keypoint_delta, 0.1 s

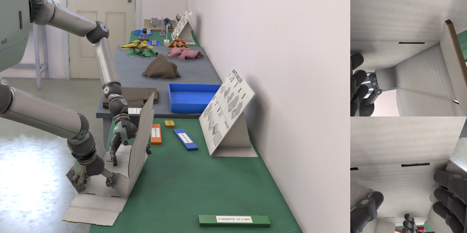R -232 724 1312, 8 84 53, -99 1 14, 65, tips 0 -42 145, 23 40 147, 0 41 146, -23 40 147. L -133 710 1496, 29 50 -81, 95 -20 22, 110, tips 0 65 145, 23 -65 146, 0 -63 147, -23 -62 147. Base. Camera 758, 1 35 94, 100 -4 0

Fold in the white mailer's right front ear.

R500501500499500500499500500t500500500i500501500m500501500r500501500 L498505501497501501506503503t500498501i500502501m500500500r500500500 B500500500
